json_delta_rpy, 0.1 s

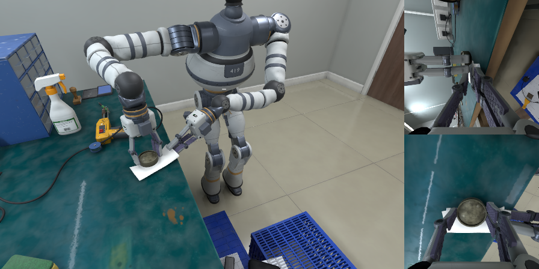R 354 -440 28, 2 0 -100, -34 94 0, 60. L 346 -354 22, 32 -89 -34, -11 32 -94, 13. Camera 909 -444 480, -76 26 -59, 35 94 -4

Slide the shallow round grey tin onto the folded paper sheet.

{"right": {"position": {"x": 0.2, "y": -0.8, "z": 4.0}, "grip": 0.43}, "left": {"grip": 0.12}}
